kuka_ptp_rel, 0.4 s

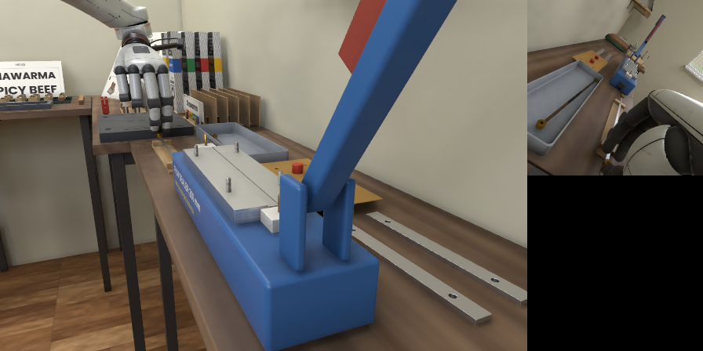R joints -52 61 45 -93 150 78, 534 390 43, 0 -23 -97, -1 -97 23, 13, tips 22 49 176, 34 84 178, 9 84 178, -14 57 94, -30 55 84. Torso joints 401. Base. Camera 411 -507 205, 37 88 -31, 92 -39 0

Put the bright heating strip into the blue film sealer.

PTP_REL {A1 -0.22, A2 -0.56, A3 1.53, A4 1.79, A5 -1.74, A6 2.17}
GRIP(13.3)
